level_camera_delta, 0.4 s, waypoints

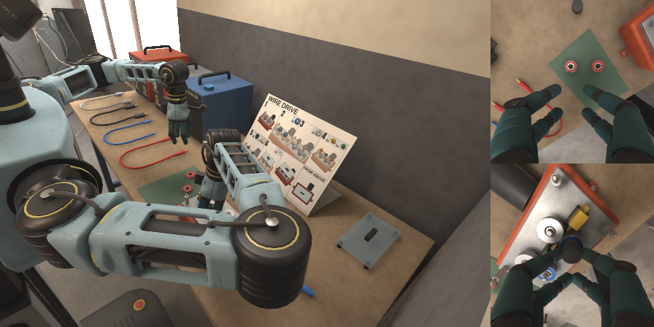R -63 513 478, -14 99 0, -17 -2 -98, 19, tips 18 -18 130, 19 17 131, -19 6 127, -19 -7 127. L -197 454 767, 0 100 0, 1 0 -100, 28, tips 19 22 131, 19 -22 131, -19 -21 131, -19 22 131. Base. Camera 1456, 3 58 81, 100 -6 0

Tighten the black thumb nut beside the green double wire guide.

R503500506500545500485t501511496i499484494m500496498r500504498 L500500500500500500501t500500500i500499500m500500499r500499500 B500500500
